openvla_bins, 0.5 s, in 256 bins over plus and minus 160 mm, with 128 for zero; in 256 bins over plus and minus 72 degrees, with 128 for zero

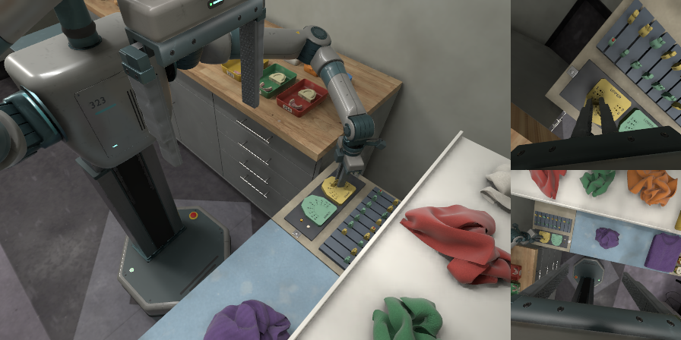R -52 -59 389, 0 63 77, -65 59 -48, 128. L 302 40 1099, 0 63 78, 9 77 -63, 16. Base. Camera 914, 0 -63 -77

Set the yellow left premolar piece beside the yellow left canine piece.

128 128 128 128 128 128 255 128 125 124 128 128 128 57 128 128 128
